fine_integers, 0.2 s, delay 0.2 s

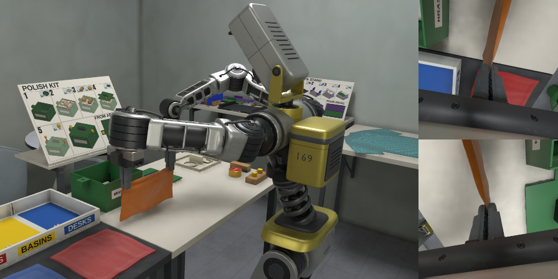R 421 69 130, 0 0 -100, 100 0 0, 4. L 416 285 131, -1 0 -100, -100 0 1, 2. Base. Camera -426 1092 610, 54 -80 -27, -82 -57 4
42056,6853,13009,-22156,-22261,72,361,41611,28513,13087,22170,-22208,-98,236,0,0,0

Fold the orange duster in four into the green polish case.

42523,6938,12861,-22160,-22262,77,614,42144,28577,12933,22171,-22209,-101,0,-4,0,0
